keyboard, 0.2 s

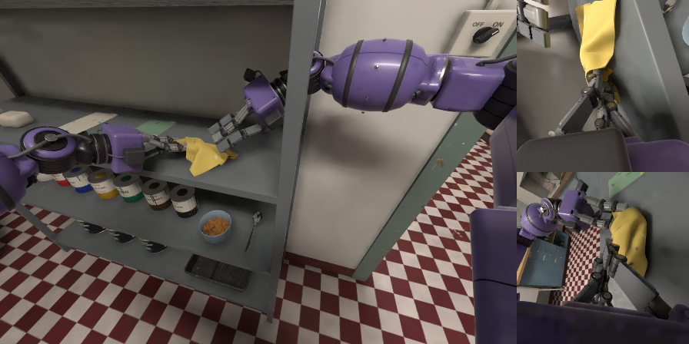R -95 228 420, -83 53 -19, 33 73 59, 0. L -219 280 468, 64 36 68, -25 93 -26, 0. Camera 1231, 0 62 78, 100 0 0

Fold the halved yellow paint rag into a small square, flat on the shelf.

R> a19 f8 s3 l1
